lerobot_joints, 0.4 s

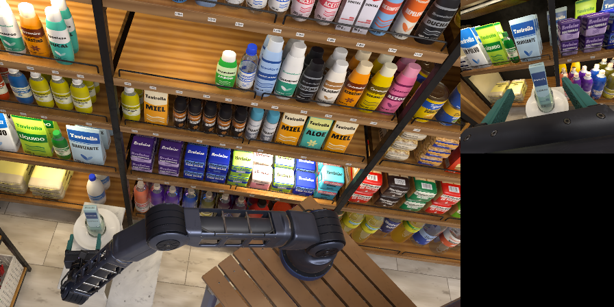R joints -58 69 5 79 -80 84 147, 712 522 754, 79 -56 -25, -58 -82 1, 90. Camera -6 661 2377, 36 -43 -83, -63 -77 13
{"j1.pos": -58.5, "j2.pos": 68.7, "j3.pos": 4.7, "j4.pos": 78.6, "j5.pos": -79.8, "j6.pos": 84.3, "j7.pos": 146.9, "grip.pos": 81}

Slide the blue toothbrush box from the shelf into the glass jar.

{"done": true}
